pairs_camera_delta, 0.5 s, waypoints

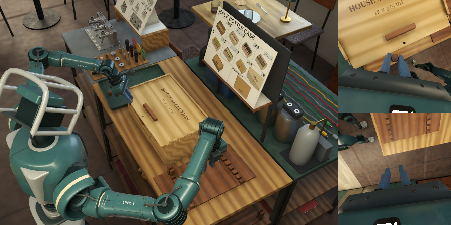R 142 195 1343, 0 70 71, 87 -35 35, 24. L -190 -65 1794, 43 67 60, -13 71 -69, 20. Base. Camera 1483, 0 -70 -72

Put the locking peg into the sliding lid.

R: position x=+0 y=+0 z=+0 | L: position x=+26 y=+37 z=-13 rotation rx=-1.4 ry=+8.9 rz=-3.4 grip=-10 | base forward=+0 left=+0 turn_left=+0.0
